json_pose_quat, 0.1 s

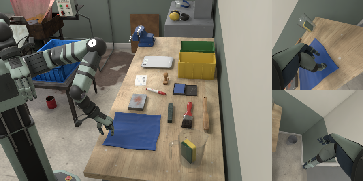R 456 91 492, 0 0 -100, 100 0 0, 81, tips 13 -10 103, 18 89 104, 3 90 105, -11 90 102. L 393 363 80, 1 0 -100, -70 -71 -1, 20, tips 13 -17 104, 13 -62 105, 5 -37 62, -8 -34 55. Camera 1294 11 980, -71 42 -57, 55 83 -7
{"right": {"position": [0.456, 0.091, 0.492], "rotation": [0.000, 0.707, 0.707, -0.002], "gripper": 0.081, "thumb": [0.013, -0.010, 0.103], "index": [0.018, 0.089, 0.104], "middle": [0.003, 0.090, 0.105], "ring": [-0.011, 0.090, 0.102]}, "left": {"position": [0.393, 0.363, 0.080], "rotation": [0.003, -0.926, 0.378, -0.002], "gripper": 0.020, "thumb": [0.013, -0.017, 0.104], "index": [0.013, -0.062, 0.105], "middle": [0.005, -0.037, 0.062], "ring": [-0.008, -0.034, 0.055]}}

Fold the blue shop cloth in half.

{"right": {"position": [0.455, 0.091, 0.492], "rotation": [0.000, 0.707, 0.707, -0.001]}, "left": {"position": [0.393, 0.363, 0.072], "thumb": [0.013, -0.016, 0.104], "index": [0.013, -0.063, 0.105]}}
